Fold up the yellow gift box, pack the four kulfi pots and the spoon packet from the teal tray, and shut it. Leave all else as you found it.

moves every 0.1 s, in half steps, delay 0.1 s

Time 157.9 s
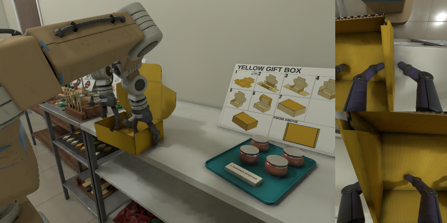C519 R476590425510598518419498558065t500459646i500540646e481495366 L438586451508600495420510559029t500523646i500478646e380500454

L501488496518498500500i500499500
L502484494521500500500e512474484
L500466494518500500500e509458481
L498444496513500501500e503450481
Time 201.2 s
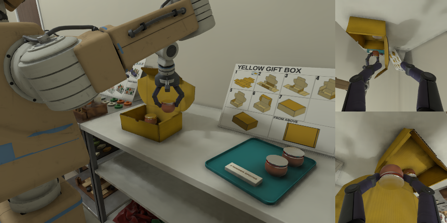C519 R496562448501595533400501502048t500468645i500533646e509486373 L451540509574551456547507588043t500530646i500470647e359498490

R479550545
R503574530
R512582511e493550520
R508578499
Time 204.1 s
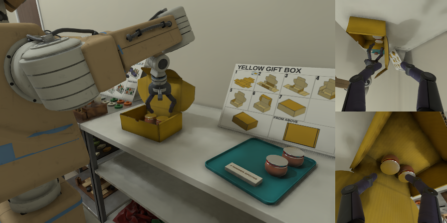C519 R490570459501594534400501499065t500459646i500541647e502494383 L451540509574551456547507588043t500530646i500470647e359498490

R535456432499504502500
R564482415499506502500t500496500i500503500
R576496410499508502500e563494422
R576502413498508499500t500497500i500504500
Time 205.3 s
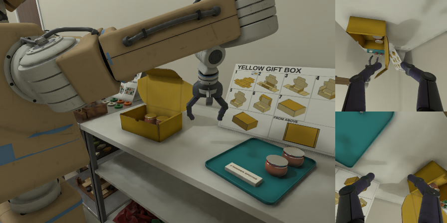C519 R532564411506594534401501515077t500453646i500547647e527490335 L451540509574551456547507588043t500530646i500470647e359498490

R578500422500510500500
R579500418500510497500
R579500418498510499500
R581502419498510499500
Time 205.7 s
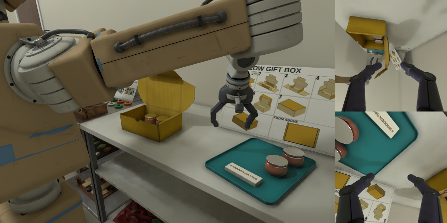C519 R550565395508594533402501521077t500453646i500547647e528493321 L451540509574551456547507588043t500530646i500470647e359498490

R580502421498510499500
R580506424498510499500
R576520428498508499500e499506489
R561536442498506499500
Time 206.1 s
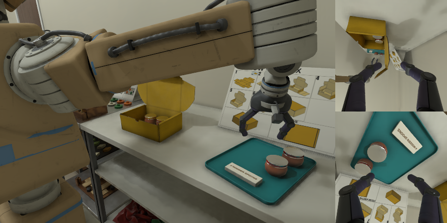C519 R567566379509594532404500527077t500453646i500547647e528496313 L451540509574551456547506588043t500530646i500470647e359498490

R535546466500504497500
R512546486
R500526497
hold
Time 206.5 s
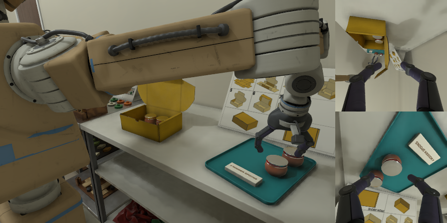C519 R574576372510594532404501529077t500453646i500547647e528499312 L451540509574551456547506588043t500530646i500470647e359498490

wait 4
R497496500
hold
hold
R496518499
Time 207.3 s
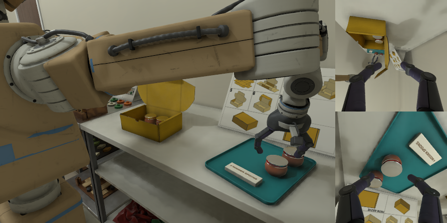C519 R574576373511594532404501529077t500453646i500547647e528500312 L451540509574551456547507588043t500530646i500470647e359498490

R493538499500502500500
R494544498
R496536499
R496518499
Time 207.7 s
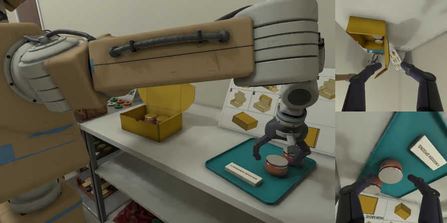C519 R573583373511594532405501530077t500453646i500547647e529503312 L451540509574551456547507588043t500530646i500470647e359498490

hold
hold
Rt500506500i500494500
Rt500512500i500488500
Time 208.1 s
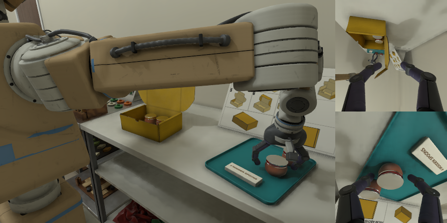C519 R573586373511594532405501530077t500453646i500547647e529504312 L451540509574551456547506588043t500530646i500470647e359498490

Rt500512500i500488500
Rt500511500i500488500
Rt500503499i500494499
Rt500512497i500481495
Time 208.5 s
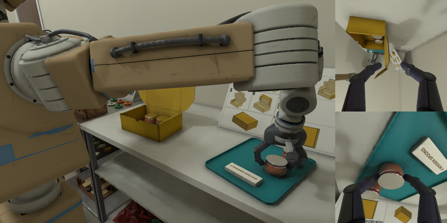C519 R573585373511594532405501530053t500465646i500535647e529504312 L451540509574551456547507588043t500530646i500470647e359498490

Rt500524492i500464487
Rt500531489i500457481
R498494499i500458482
R498474499t500533488i500455480
R494446500
R485420508t500532489
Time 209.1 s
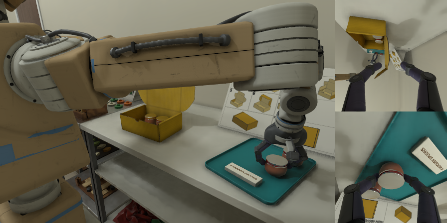C519 R573584373511594532405501530048t500468645i500532646e529503311 L451540509574551456547507588043t500530646i500470647e359498490

R476406519t500531489i500456481
R469422526
R467446529t500530490i500457482
R479474518
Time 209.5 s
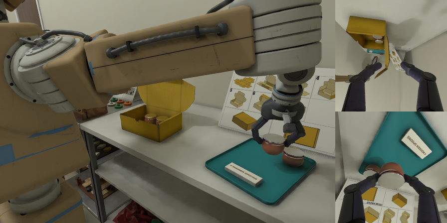C519 R569568376512594532405501530048t500468645i500532646e528497311 L451540509574551456547506588043t500530646i500470647e359498490

hold
R496496502
Rt500529490i500458483
R494496500
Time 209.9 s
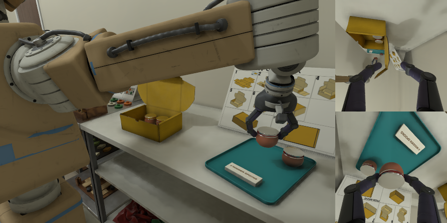C519 R567565378511594532405501530048t500468645i500532646e528496312 L451540509574551456547507588043t500530646i500470647e359498490

R482494511500498500500e501494511
R466494526e501492514
R445492551500498500500e502486525
R428490567500496500500
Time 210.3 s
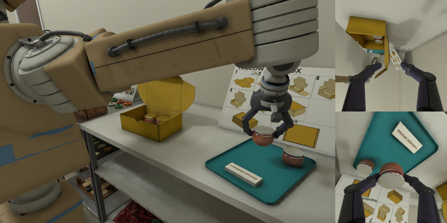C519 R564565381511594532404501530048t500468645i500532646e528495313 L451540509574551456547507588043t500530646i500470647e359498490

R419488575
R412488577502496501500
R412490577502494501500
R415492577
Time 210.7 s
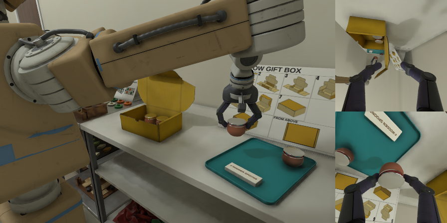C519 R548563396511594532404501528048t500468645i500532646e528493321 L451540509574551456547507588043t500530646i500470647e359498490

R416492575500496500500e494482574
R413490575502494501500e487480582
R414490574e483484583
R414492574502496501500e478486587
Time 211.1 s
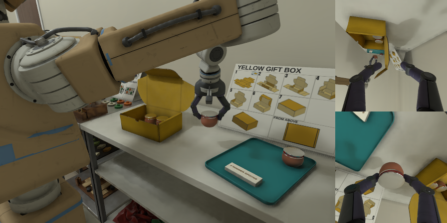C519 R530562413509594532403501524048t500468645i500532646e527489336 L451540509574551456547507588043t500530646i500470647e359498490

R411492571500496500500
R408492569500496500500
R407494564502496501500
R405494563502496501500t500528491i500459484
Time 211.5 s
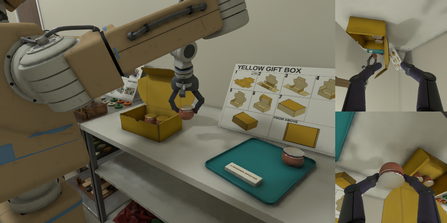C519 R512561428508594532402501522047t500468645i500532646e521486354 L451540509574551456547507588043t500530646i500470647e359498490

R406494559500496500500
R402496558500496500500e439492579
R402496558
R401496559502496501500
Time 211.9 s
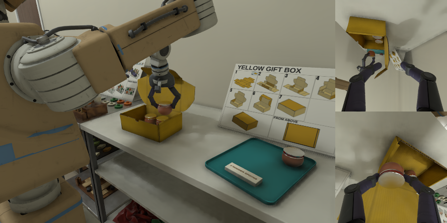C519 R492561441507594532402501519047t500468645i500532646e510484371 L451540509574551456547507588043t500530646i500470647e359498490

R399498561
R406504556
R432528542503498500500
R462554525t500527491i500460484
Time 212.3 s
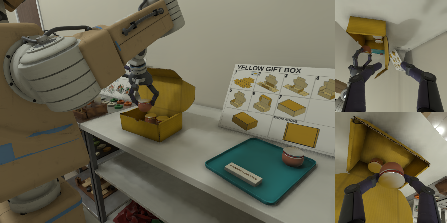C519 R471562455506595532402501517047t500468645i500532646e493485386 L451540509574551456547507588043t500530646i500470647e359498490

R485570511
R498570499
R502564494e502540510
R502556494e501536508
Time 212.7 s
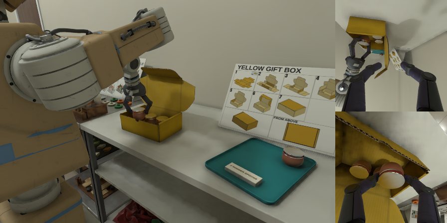C519 R466575459506594533401501517047t500468645i500532646e489494391 L451540509574551456547507588043t500530646i500470647e359498490

R501542496e496524507
R501528496e499518504
R500512494e500516503
Re499506502
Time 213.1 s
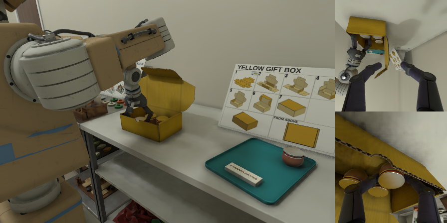C519 R466585458506594533401501517047t500468645i500532646e489499392 L451540509574551456547507588043t500530646i500470647e359498490

R501498496
hold
Rt500520495i500469490
Rt500507499i500489498
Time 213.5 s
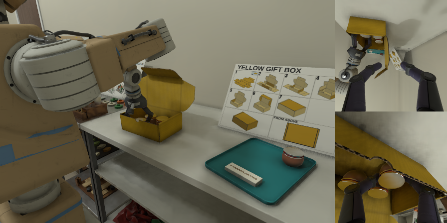C519 R466586458506594533401500517049t500467645i500533646e490499392 L451540509574551456547507588043t500530646i500470647e359498490

Rt500499500i500501500
Rt500497500i500503500
Rt500496500i500504500
Rt500493500i500506500
Ri500506500
Ri500503500
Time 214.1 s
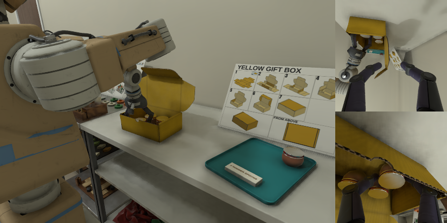C519 R466586458506594533401501517061t500461645i500539646e490499392 L451540509574551456547507588043t500530646i500470647e359498490

R500496497t500499501
R501484498
R502466501
R503438500
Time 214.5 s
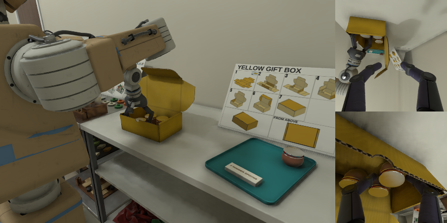C519 R466584458506594533401501517065t500459646i500541646e490499392 L451540509574551456547507588043t500530646i500470647e359498490

R504416498498500499500
R505406494
R512412489t500498500i500501501
R542440470500502500500
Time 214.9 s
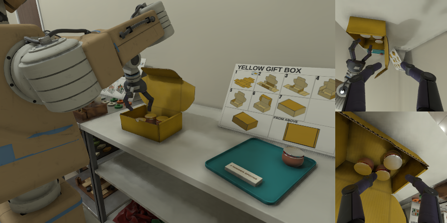C519 R467567458507594533401501516065t500459646i500541646e489490390 L451540509574551456547507588043t500530646i500470647e359498490

R572472451500504500500t500497500i500502500
R591492439500506500500
R599498432500506500500t500497500i500503500
R596502432499504502500t500498500e570498431
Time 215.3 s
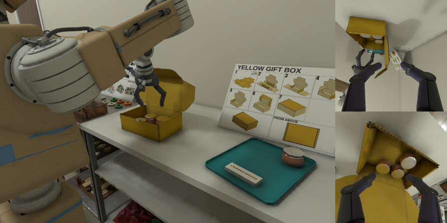C519 R483562449508594533402501520070t500456646i500543647e501485380 L451540509574551456547507588043t500530646i500470647e359498490

R598504434500506500500t500498500i500503500e565502429
R596504435498506499500e555506431
R595506434497506500500t500498500i500502500
R593502436499506502500
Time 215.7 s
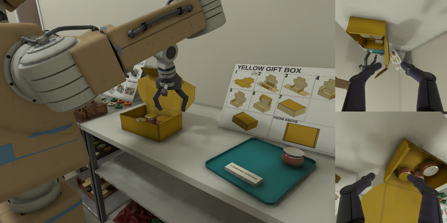C519 R503563435509594533403501523075t500454646i500546647e515485365 L451540509574551456547507588043t500530646i500470647e359498490

R595500437500506500500
R596498438500508500500
R598500439498508499500
R595502440498508499500
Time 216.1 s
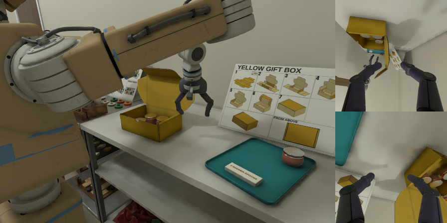C519 R524563423510594532404500528077t500453646i500546647e524488349 L451540509574551456547507588043t500530646i500470647e359498490

R598502437501508498500e515508444
R599500435501510498500
R599500435498510499500
R598500437498508499500
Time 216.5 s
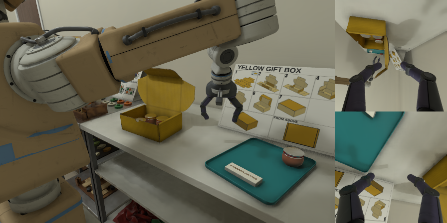C519 R545564410512594532406500534077t500453646i500546647e527490335 L451540509574551456547506588043t500530646i500470647e359498490

R599498438501508498500
R601498436501510498500
R599500438498510499500
R597502441498510499500
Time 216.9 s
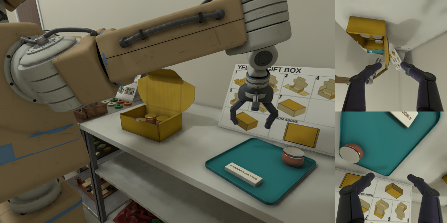C519 R566565397513594531408500539077t500453646i500546647e529493329 L451540509574551456547506588043t500530646i500470647e359498490

R595502445500508497500
R591512447500508497500
R576526455500508497500e498526560
R548542473e499534544
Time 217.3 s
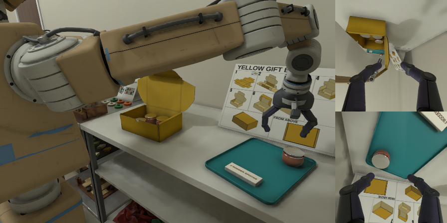C519 R586567385515594530410500544077t500453646i500546647e529495334 L451540509574551457547506588043t500530646i500470647e359498490

R519548490e503534521
R500532500
hold
hold
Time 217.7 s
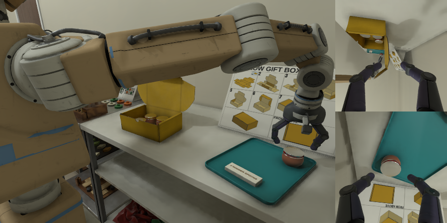C519 R591575383516594530411501546077t500453646i500546647e529500338 L451540509574551456547506588043t500530646i500470647e359498490

hold
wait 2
R494498498
hold
hold
